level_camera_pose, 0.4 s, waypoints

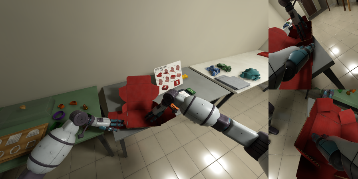R 228 692 405, 39 92 -4, -91 39 10, 35, tips 72 128 92, 38 177 119, 6 189 127. L -212 703 307, 1 100 1, -94 2 -35, 35, tips 72 -128 92, 38 -178 120, 7 -189 126. Base. Head 0 42. Camera 1515, 0 67 74, 100 0 0
R557673351539592496409539510035t500500500i500500500m500500500 L447676327501600501406502465035t500500500i500500500m500500500 B500500500 E500500

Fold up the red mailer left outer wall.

R558675351544590495411544510032m499494506 L444677319503600502416504445035m499500500
